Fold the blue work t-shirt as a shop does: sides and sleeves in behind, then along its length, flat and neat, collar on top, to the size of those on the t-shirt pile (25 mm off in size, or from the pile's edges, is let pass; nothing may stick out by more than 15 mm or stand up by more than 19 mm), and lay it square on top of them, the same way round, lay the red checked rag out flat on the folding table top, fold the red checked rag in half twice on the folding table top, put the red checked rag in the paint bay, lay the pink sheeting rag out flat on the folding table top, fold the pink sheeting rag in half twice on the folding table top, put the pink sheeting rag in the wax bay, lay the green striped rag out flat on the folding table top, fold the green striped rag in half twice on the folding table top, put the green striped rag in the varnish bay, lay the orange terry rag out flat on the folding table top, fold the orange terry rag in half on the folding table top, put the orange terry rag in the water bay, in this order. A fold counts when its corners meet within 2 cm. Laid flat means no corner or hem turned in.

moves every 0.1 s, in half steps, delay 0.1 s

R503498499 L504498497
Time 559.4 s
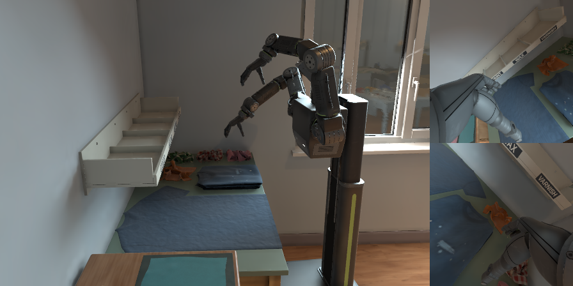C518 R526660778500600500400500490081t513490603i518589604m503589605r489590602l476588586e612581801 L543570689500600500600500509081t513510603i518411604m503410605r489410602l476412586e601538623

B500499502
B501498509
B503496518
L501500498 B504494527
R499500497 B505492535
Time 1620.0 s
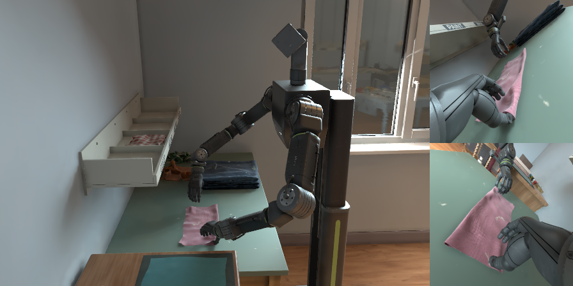C518 R477701660500600500484500401036t513515604i518564605m503564605r489564603l477566592e534627721 L492710587480593532548537420036t512485604i518436605m503437605r489436602l477434592e561637520

hold
L499496502
L498494504498502499500
L495494506
L490496507e479494501
L486496507e480498506
L484496506e481500507
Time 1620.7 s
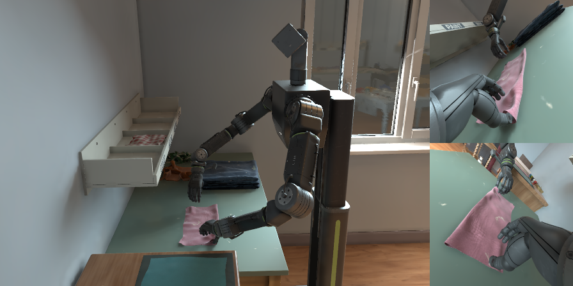C518 R477701660500600500484500401036t513515604i518564605m503564605r489564603l477566592e534627721 L491710588481593531547537420036t512485604i518436605m503437605r489436602l477434592e558636520

L485498504e485502508
L485500504e487502509
Le489502508
hold
hold
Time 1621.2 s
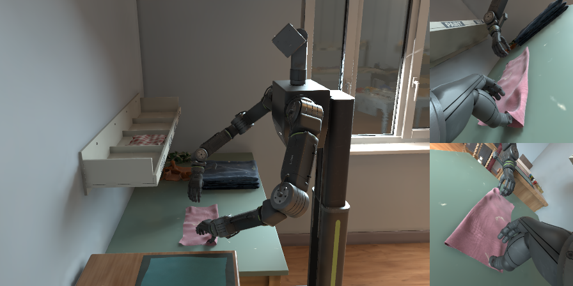C518 R477701660500600500484500401036t513515604i518564605m503564605r489564603l477566592e534627721 L487710589481593531547537420036t512485604i518436605m503437605r489436602l477434592e556637521

hold
hold
Re499504502 L500496500e497502496
R502496501e499508506 Le493504490
Re499514511 Le492506483
Re498520514 Le489508477
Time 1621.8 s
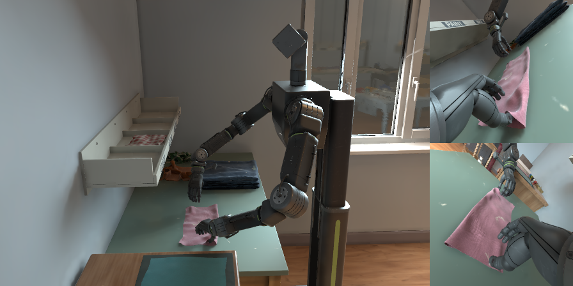C518 R477701660500600500484500401036t513515604i518564605m503564605r489564603l477566592e534628722 L487709589481593531547537420036t512485604i518436605m503437605r489436602l477434592e556637520

Re498524514 Le488510474
Re497526516 Le484510473
Re498526514 Le486510474
R502500501e499526513 L503500499e486510478
Re498522510 Le488508483
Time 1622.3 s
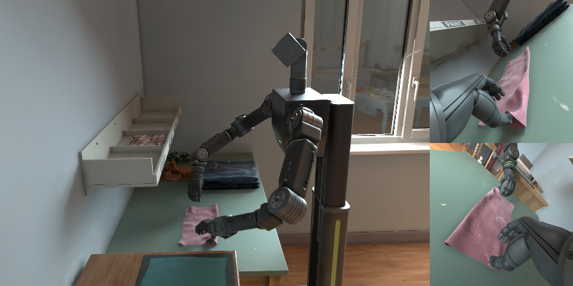C518 R477701660500600500484500401036t513515604i518564605m503564605r489564603l477566592e534633726 L487710589481593531547536420036t512485604i518436605m503437605r489436602l477434592e553639514

R503500499
R503500499
hold
hold
L504502500503500499500
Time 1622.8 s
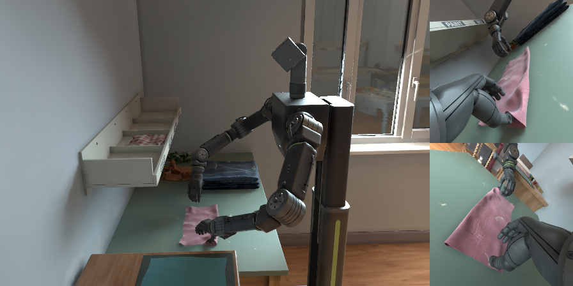C518 R477701660500600500484500401036t513515604i518564605m503564605r489564603l477566592e534634726 L487710589481593531547537420036t512485604i518436605m503437605r489436602l477434592e552639513

L508506497
L508506497
L507506499
hold
hold
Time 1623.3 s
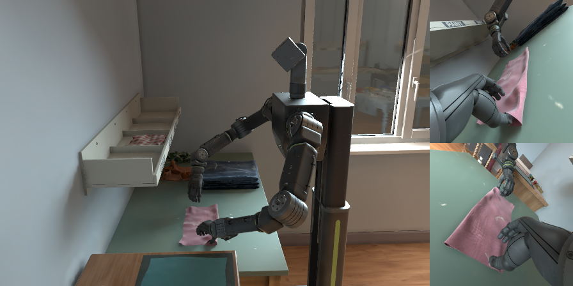C518 R477701660500600500484500401036t513515604i518564605m503564605r489564603l477566592e534634726 L488711589481593532547537420036t512485604i518436605m503437605r489436602l477434592e554641513

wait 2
L503500499t500500501
L503502499
L503504499
Lt501501500
Lt501502500
Lt501503500
hold
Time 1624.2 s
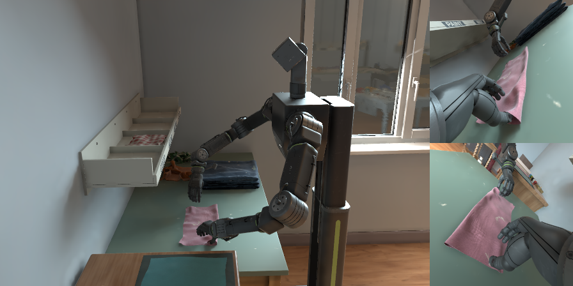C518 R477701660500600500484500401036t513515604i518564605m503564605r489564603l477566592e534634726 L488711589482593532547537420035t513483604i518436605m503437605r489436602l477434592e554641513

Lt500504500
hold
Lt500505501
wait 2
R499498493 Lt501505501
R495498482497500501500
R490498464 Lt501506500
R484500449495502502500
R481500432493502501500
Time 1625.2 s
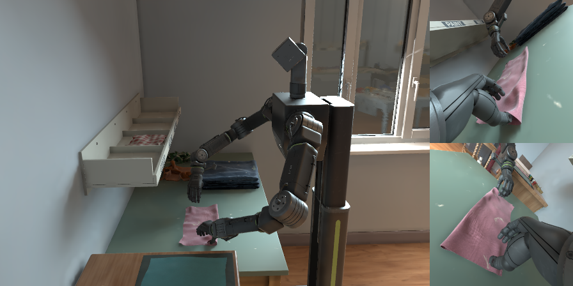C518 R476701657500600499484499401036t513515604i518564605m503564605r489564603l477566592e532636724 L488711589482593532547537420035t513484604i518436605m503437605r489436602l477434592e554641513

R478500419493504501500 Lt501506501
R480498411492504503500 Lt500507501
R480498407492504503500
R481498407492502503500
R483498408490502502500 L502502501
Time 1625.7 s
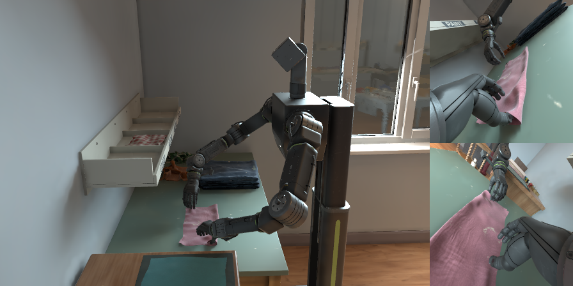C518 R471701637499600493482493402036t513515604i518564605m503564605r489564603l477566592e526640712 L488711589481593532547537420035t513484604i518436605m503437605r489436602l477434592e554641513

R484498406490502502500
R487498406490502502500 Lt500508501
R487498406492500503500e473512435
R489500406492500503500e474510433
R490500407491500505500
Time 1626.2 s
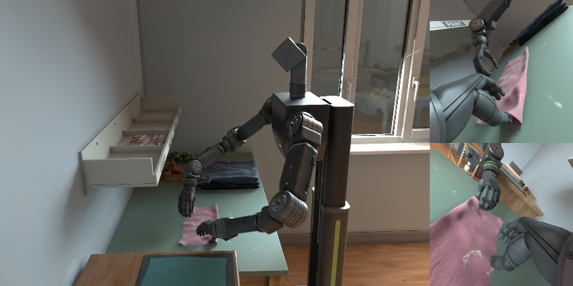C518 R468701620498599487481487403036t513515604i518564605m503564605r489564603l477566592e520644699 L488711589482593532547537420035t513484605i518436605m503437605r489436602l477434592e554641513

R494502409489502504500 Lt500508500
R496504410489500504500
R496508410490500502500
R496512410492500503500 Lt500508500
R497514412492500503500 L502502501
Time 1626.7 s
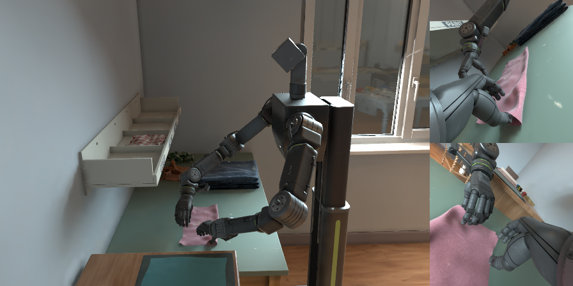C518 R466702600497598481482480404036t513515604i518564605m503564605r489564603l477566592e518646683 L488711589482593532547537420036t513485605i518436605m503437605r489436602l477434592e554641513

R498514420492502503500 Lt500508500
R500514429492502503500
R500512447
R503510461496500503500
R501504478
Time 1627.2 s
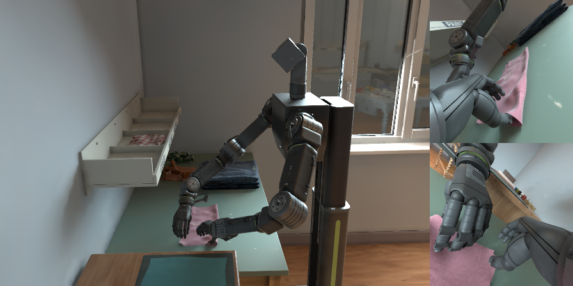C518 R466706585495597476481475405036t513515604i518564605m503564605r489564603l477566592e519647669 L488711589482593532547537420037t513486604i518436605m503437605r489436602l477434592e554641513

hold
hold
Lt500506501
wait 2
R501510498498500499500
R500518496e499494478 Lt500506500
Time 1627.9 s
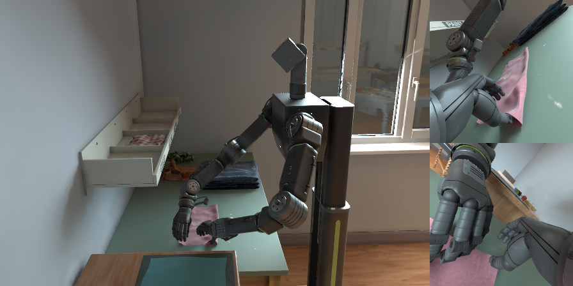C518 R466706583495597475481475405036t513515604i518564605m503564605r489564603l477566592e519647667 L488711589482593532547537420037t513486605i518436605m503437605r489436602l477434592e554641513

R501522494e498494477
R502518496e495492482
R503514499e497494488
R502508501e497494492 Lt500505500
hold
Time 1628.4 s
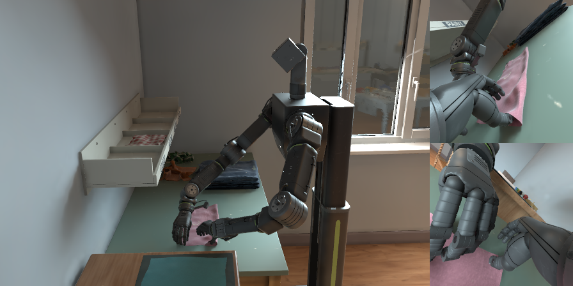C518 R466710582495597475481474405036t513515604i518564605m503564605r489564603l477566592e518646663 L488711589482593532547537420037t513486604i518436605m503437605r489436602l477434592e554641513

hold
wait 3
Lt499505501
R503496504
hold
L501504503
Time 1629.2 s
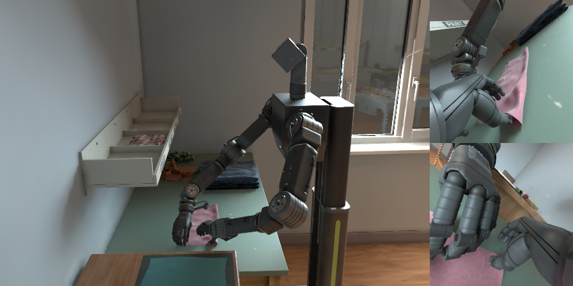C518 R465710582495597475481474405036t513515604i518564605m503564605r489564603l477566592e518646664 L488711589482593532547537420036t513485605i518436605m503437605r489436602l477434592e554641513

Lt500505500
hold
L501502503
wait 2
R502500501
Lt499504501
hold
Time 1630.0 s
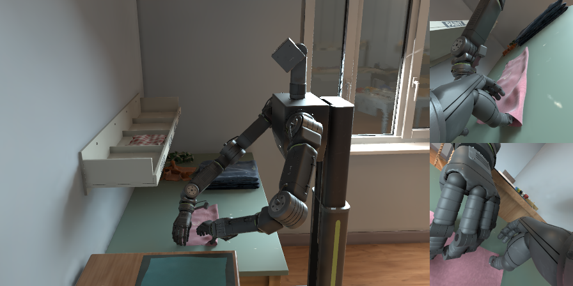C518 R465711582495597475481474405036t513515604i518564605m503564605r489564603l477566592e518646664 L488711589482593532547537420037t513486605i518436605m503437605r489436602l477434592e554641513

R501500503
Lt500504500
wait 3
Lt500503500
R499500502
R495500502
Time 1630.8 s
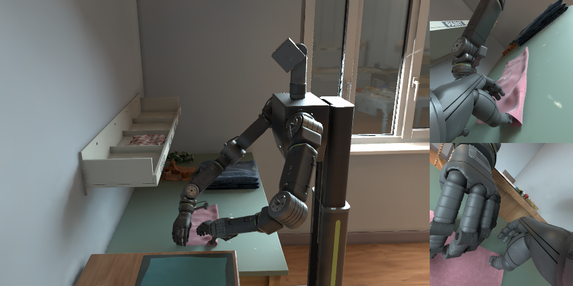C518 R465711582495597475481474405036t513515604i518564605m503564605r489564603l477566592e518646663 L488711589482593532547537420037t513485604i518436605m503437605r489436602l477434592e554641513

R492500503
R489500504
R489500504
R489500504 L501504503
R489500504
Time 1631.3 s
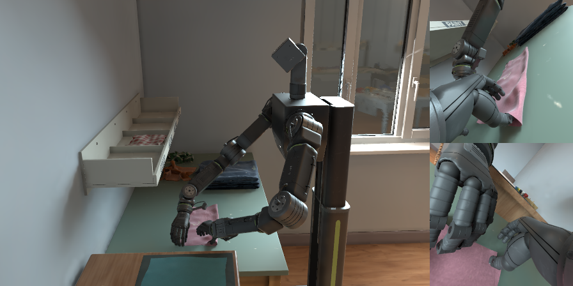C518 R463711582495597475481474405036t513515604i518564605m503564605r489564603l477566592e518645660 L488711589482593532547537420036t513485604i518436605m503437605r489436602l477434592e554641513

R489500504 L501502503
R490500502
R489500504
hold
Rt500500501 Lt499503501
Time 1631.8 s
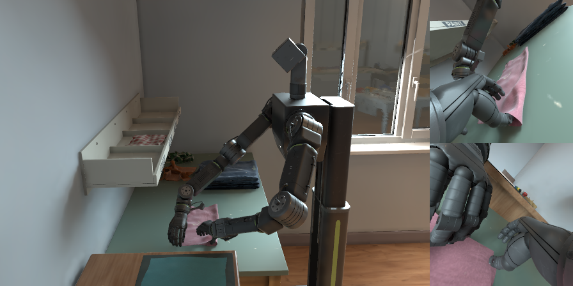C518 R460712583495597475481474405036t513515604i518564605m503564605r489564603l477566592e518643656 L488711589482593532547537420036t513485604i518436605m503437605r489436602l477434592e554641513

hold
Rt499500501
hold
L501504503
Lt500503500
L501502503
R499494502t498499499
R499484502 L501502503t500503500
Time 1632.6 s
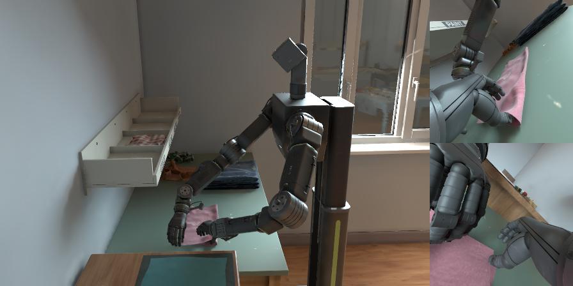C518 R460711583495597475481474405036t513515605i518564605m503564605r489564603l477566592e517643656 L488711589482593532547537420036t512485605i518436605m503437605r489436602l477434592e554641513

R502472510e488498541
R508464521e483500569
R516464541t501500500e484500592
R521470558
R523476568
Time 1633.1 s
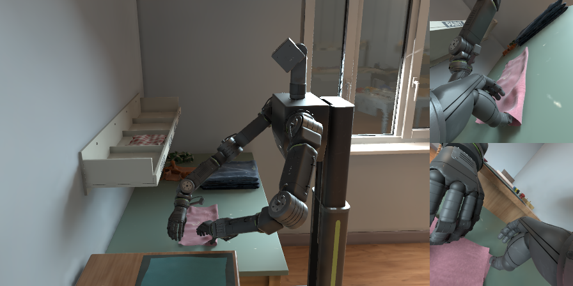C518 R462705589494597475481474405037t512515604i518564605m503564605r489564603l477566592e515643670 L488711589482593532547537420036t513485604i518436605m503437605r489436602l477434592e554641513

R522484567
R517490554
R511494534
hold
L501504503
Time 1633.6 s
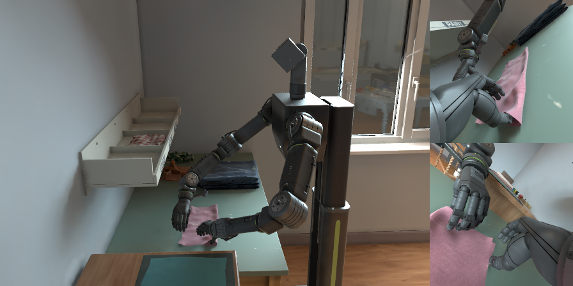C518 R464703597495597475481474405037t513515604i518564605m503564605r489564603l477566592e515643683 L488711589482593532547537420036t512485604i518436605m503437605r489436602l477434592e554641513

hold
hold
R503506479 L501502503
R505512456
R504518434
R502518426
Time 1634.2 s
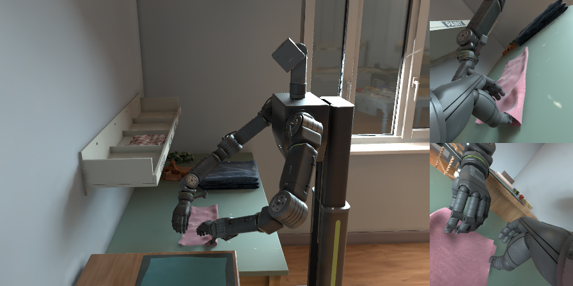C518 R464705592495597475481474405037t513515604i518564605m503564605r489564603l477566592e515644677 L488711589482593532547537420036t512485604i518436605m503437605r489436602l477434592e554641513

R500522434 Lt500502500
R500524449e504494420
R501526470e504492440 Lt500502500
R500522485e502494457
R500518496e502496472
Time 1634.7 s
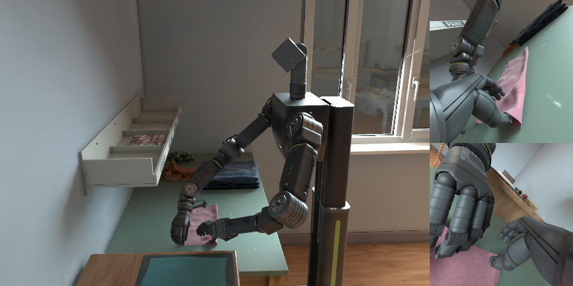C518 R464710581495597475481474405037t513515604i518564605m503564605r489564603l477566592e517643662 L488711588482593532547537420036t513485604i518436605m503437605r489436602l477434592e554641513

R500512500e501496483
L501502503
hold
Lt501502501
Rt500500501 L501504503
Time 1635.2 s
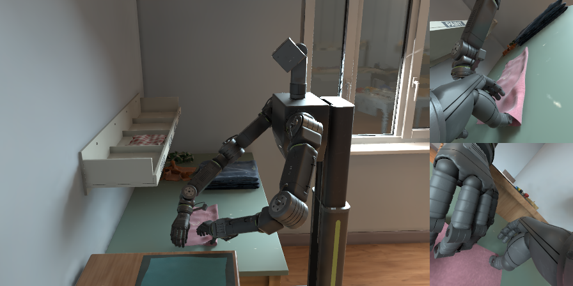C518 R464712581495597475481474405036t513515605i518564605m503564605r489564603l477566592e516643660 L488711588482593532547537420035t513484605i518436605m503437605r489436602l477434592e554641513

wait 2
L501502503
hold
Rt500499500
R499502502
R496500503
R493498506 L501504503
R491498505 Lt501503500
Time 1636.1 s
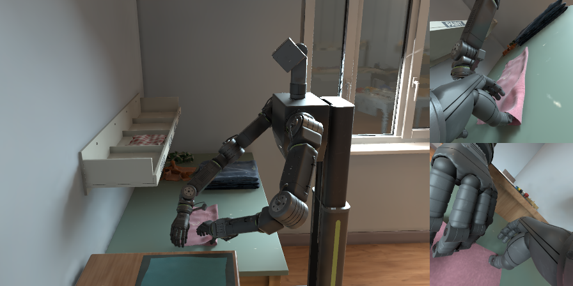C518 R463712581495597475481475405035t514516605i518564605m503564605r489564603l477566592e516642659 L488711588482593532547537420035t513484605i518436605m503437605r489436602l477434592e554641513

R490498507t498498500
R490498507 L502502505t500504500
R490498507
R490498507
R491498505 L501502503
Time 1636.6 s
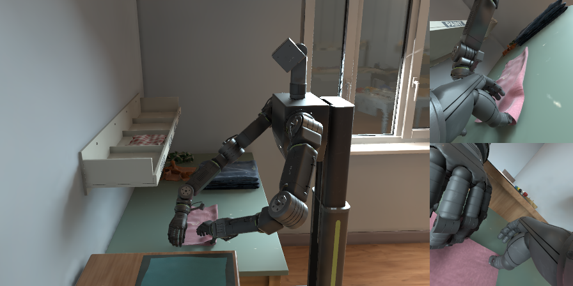C518 R461711582495597475481474405036t513515604i518564605m503564605r489564603l477566592e516641657 L488711589482593532547537420036t512485604i518436605m503437605r489436602l477434592e554641513

R493498506
hold
hold
hold
hold
R502488501
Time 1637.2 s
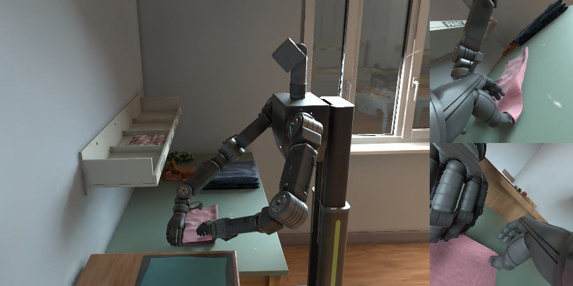C518 R459711582495597475481474405037t513515605i518564605m503564605r489564603l477566592e516641655 L488711589482593532547537420036t513485604i518436605m503437605r489436602l477434592e554641513

R503478504
R506466516t499500500
R510462531t500501500e478494585
R516466551
R520472567t501501500
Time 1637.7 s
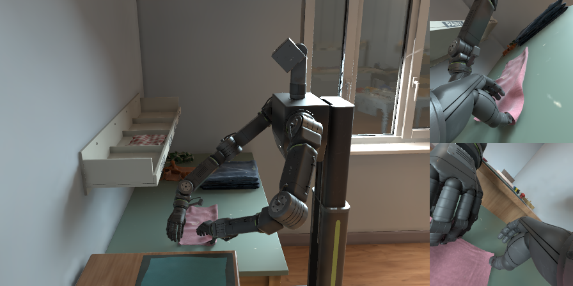C518 R460706586494597475481474405037t512515605i518564605m503564605r489564603l477566592e513640668 L488711589482593532547537420036t513485604i518436605m503437605r489436602l477434592e554641513

R522480572
R518486566
R514492546 Lt501503501
hold
hold
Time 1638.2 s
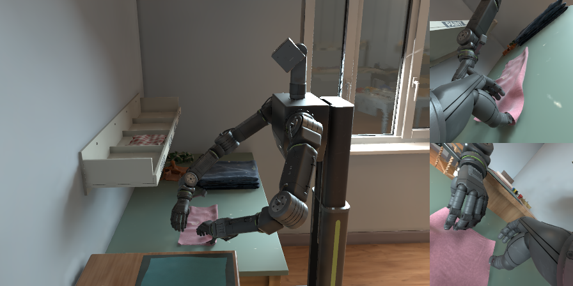C518 R463703597495597475481474405036t513515605i518564605m503564605r489564603l477566592e512639683 L488711589482593532547537420036t513485605i518436605m503437605r489436602l477434592e554641513

hold
hold
L502502505499498502500
L501500507
L501500503
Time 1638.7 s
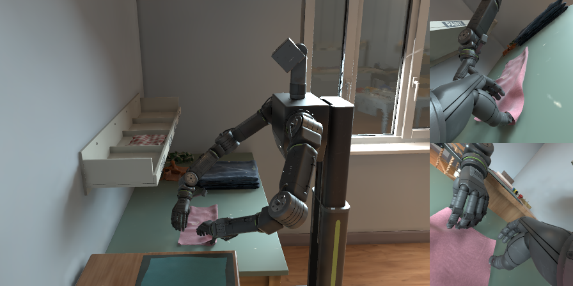C518 R463703598495597475481474405036t513515605i518564605m503564605r489564603l477566592e512640683 L488711589481593532548537420036t513485605i518436605m503437605r489436602l477434592e553640513

L501500494t501504500
L501500487t500503500
L502500481
L502498477
L501496474
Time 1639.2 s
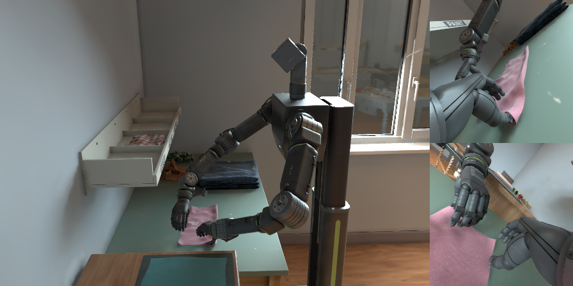C518 R463703598495597475481474405036t513515605i518564605m503564605r489564603l477566592e512640683 L488711586481593532548537420037t514486605i518436605m503437605r489436602l477434592e555641512

L501494474
L500492476t499501500
L501492483t499498500
hold
hold
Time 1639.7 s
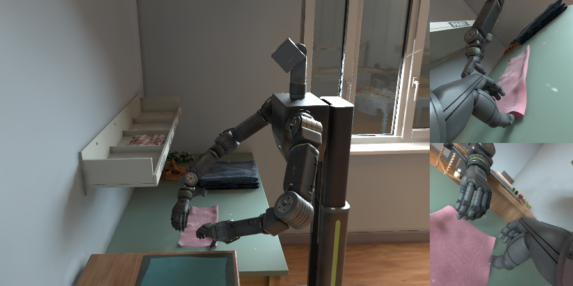C518 R463703598495597475481474405036t513515605i518564605m503564605r489564603l477566592e512640683 L488709581481593532548537420037t512485605i518436605m503437605r489436602l477434592e558640511

hold
Lt500499500
hold
L501500503
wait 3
R504496511502500501500 L499496502
R506492520504498500500 L496492498
R508488535507496499500 L492486494
R512486550510496498500 L487482490
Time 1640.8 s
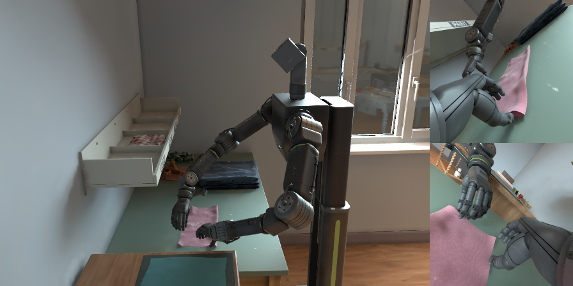C518 R464703600495597477482476405036t513515605i518564605m503564605r489564603l477566592e512638686 L487709581481593532548537420036t512485605i518436605m503437605r489436602l477434592e558639510

R516482565514494498500e492466556 L481478489
R518482579517494497500e494460565 L477476487498502499500
R520482589517494497500e498462570 L473476487
R520484593515494496500e506464571 L470478488
R520488595512494497500 L467482491
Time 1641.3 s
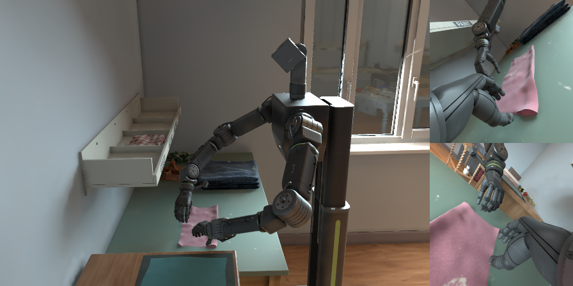C518 R467699616497599487486487402036t513515605i518564605m503564605r489564603l477566592e511631699 L482705578482593531547536420036t512485605i518436605m503437605r489436602l477434592e555637510

R520492595512494497500 L467486496498500499500
R520498593512494497500 L464492496
R520502593512494497500 L461494497
R519506593510494498500 L458494496e468500516
R518510594510494498500 L455494497
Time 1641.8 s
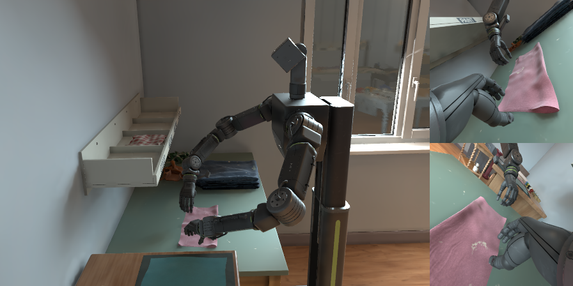C518 R470699635499600495489495401036t513515605i518564605m503564605r489564603l477566592e516627712 L474703577482593531547536419036t512485605i518436605m503437605r489436602l477434592e550637512

R519514593 L455494497497500501500
R519518593507496499500 L454496499
R518518584505496498500e528494540 L456496499
R517518572505496498500 L462498500498500499500
R514516555 L471498500
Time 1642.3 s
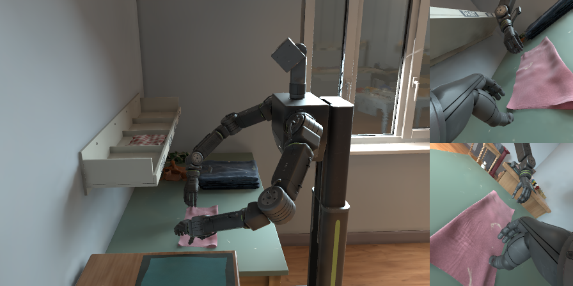C518 R473702652499600499492499400036t513515605i518564605m503564605r489564603l477566592e522626722 L466702576482594530547535419036t512485605i518436605m503437605r489436602l477434592e543638516

R510512540 L480498500
L489498499
hold
hold
R502500501
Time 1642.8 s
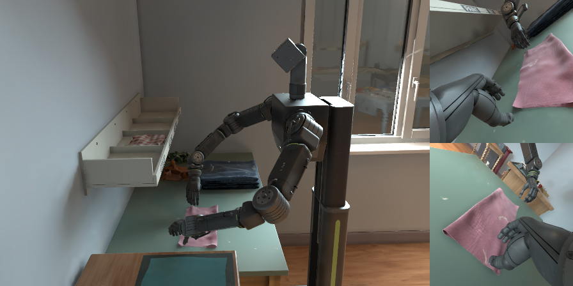C518 R474704659500600500493500400036t513515605i518564605m503564605r489564603l477566592e524626724 L462702576483594530547534419036t512485605i518436605m503437605r489436602l477434592e542638518

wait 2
L507496508498498499500t500498500r500503500l500503500
L516494518496494498500t501493499i500503500m500502500
R501500498 L527490532495492497500t500497500i500502500l500502500
R498500499 L536488541493488497500t500496499i500502500m500501500l500501500
R496500498 L539488545494488495500t500492498i500505499m500503499
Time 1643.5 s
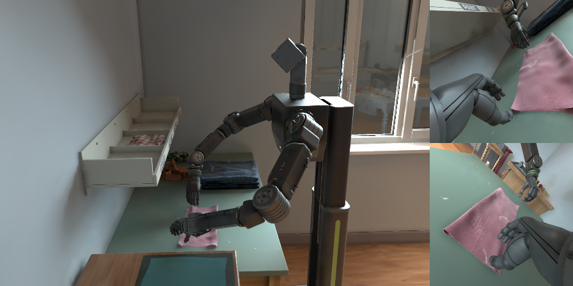C518 R474704658500600500493500400036t513515605i518564605m503564605r489564603l477566592e524627724 L465702579483595527550532420030t513481604i518438605m504438605r489438602l477436592e541635515

L537488544494488495500t500501500i500501500m500501500e466444488
R496500498 L534490540494490495500e460444495
L537490544495492496500
R496500498 L545490559494490493500
R496498498 L551488575493484492500
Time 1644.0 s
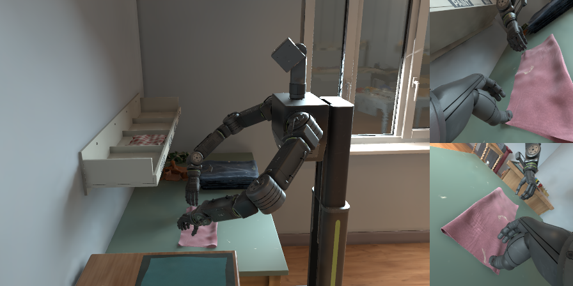C518 R473705658500600500493500400036t513515605i518564605m503564605r489564603l477566592e523627723 L472700588484597521557526422030t513481604i518439605m504439605r489438602l477437592e537628514

R495498497 L552488582490478493500
R494498499 L545488583489474495500
R492500498 L542492586489474495500
R492500498 L537496590492476494500
R492500498 L536500592492476494500e502566576
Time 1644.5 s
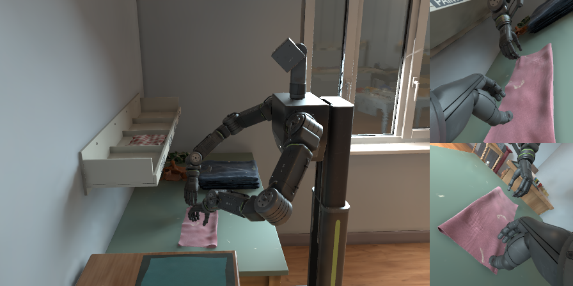C518 R471705658500600500493500400036t513515605i518564605m503564605r489564603l477566592e522627721 L482699607488599511571516431030t513482604i518439605m504439605r489438602l477437592e544646523

R492500498 L536502594493476492500e496562584
R494500499 L537504597493476492500e495558590
R495500497 L535506596494476493500
R494500499 L532510597494478493500
R494500499 L532512597494478493500
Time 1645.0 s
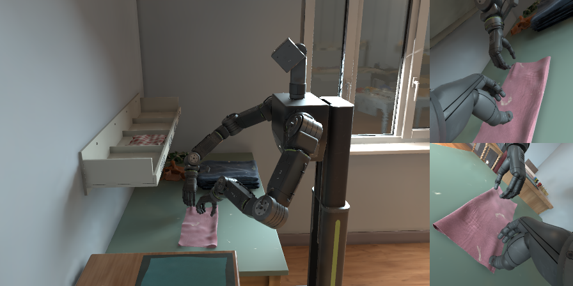C518 R470705658500600500493500400036t513515605i518564605m503564605r489564603l477566592e522628720 L489700626493600505582509444030t513482604i518439605m504439605r489438602l477437592e544658542

R494500499 L530512596494478493500
R496500498 L527512594494476493500
R496500498 L522512594494476493500
R495500497 L520512593496478494500e501512611
R495500497 L518514585498480495500e501504602
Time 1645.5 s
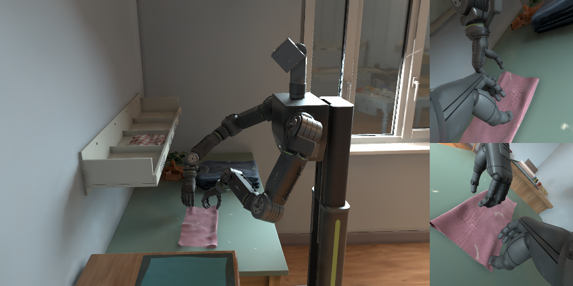C518 R468705658500600500493500400036t513515605i518564605m503564605r489564603l477566592e521628719 L494703644497600501590503456030t513482604i518439605m504439605r489438602l477437592e545664565

L512516574497482496500e501498589
R499500497 L509512557499486497500e496494566
L506508540499490497500e491492547
L502504523500494500500e490494526
hold
